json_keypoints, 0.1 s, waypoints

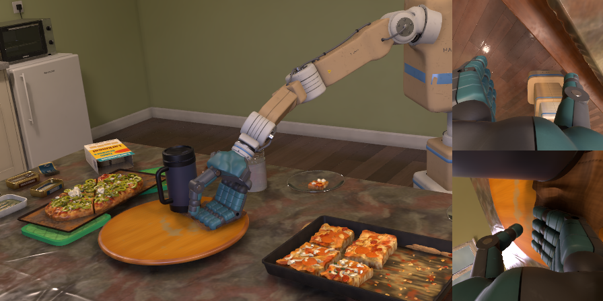R 445 -945 73, 27 -66 -70, -26 65 -72, 19, tips 0 -24 180, 43 21 184, 14 21 184, -14 21 184, -43 21 184. L 652 241 94, -2 0 -100, 0 -100 0, 156, tips 0 97 180, 43 -93 183, 14 -93 183, -14 -93 183, -43 -93 183. Camera 1952 -1021 728, -95 10 -31, 13 99 -9
{"right": {"points": [412.6, -865.6, 156.2, 450.6, -957.8, 86.6, 440.4, -932.5, 58.5], "thumb": [0.0, -23.9, 180.3], "index": [42.7, 21.1, 183.5], "middle": [14.2, 21.1, 183.5], "ring": [-14.2, 21.1, 183.5], "little": [-42.7, 21.1, 183.5]}, "left": {"points": [654.4, 241.0, 214.1, 652.0, 153.1, 93.9, 652.0, 329.5, 94.3], "thumb": [0.0, 96.6, 180.2], "index": [42.7, -93.4, 183.4], "middle": [14.2, -93.4, 183.4], "ring": [-14.2, -93.4, 183.4], "little": [-42.7, -93.4, 183.4]}}

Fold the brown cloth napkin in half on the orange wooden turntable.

{"right": {"points": [412.6, -863.3, 155.5, 453.6, -954.9, 86.7, 442.7, -929.4, 57.9], "thumb": [0.0, -24.5, 180.4], "index": [42.7, 22.0, 182.7], "middle": [14.2, 21.3, 183.9], "ring": [-14.2, 21.3, 183.9], "little": [-42.7, 21.3, 183.9]}, "left": {"points": [654.0, 241.7, 214.1, 651.6, 153.8, 93.8, 651.6, 330.2, 94.3]}}
